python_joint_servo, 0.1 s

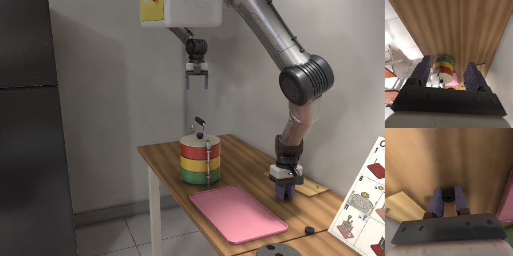R joints 25 38 -91 79 35 -47 -21, 278 -248 17, -1 0 -100, -100 7 1, 25. L joints 64 78 -122 138 43 -54 -38, 198 311 306, -5 -13 -99, 93 -37 0, 70. Torso joints 622. Base. Camera -415 -1140 562, 36 89 -27, 93 -38 -1
right.servo_j([0.433, 0.657, -1.587, 1.376, 0.610, -0.816, -0.361])
right.gripper.move(0.025)
left.servo_j([1.119, 1.355, -2.136, 2.414, 0.756, -0.945, -0.663])
left.gripper.move(0.070)
torso.move(0.622)
base.move(0.000, 0.000, 0.000)

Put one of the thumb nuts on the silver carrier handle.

right.servo_j([0.433, 0.659, -1.586, 1.380, 0.609, -0.818, -0.359])
right.gripper.move(0.000)
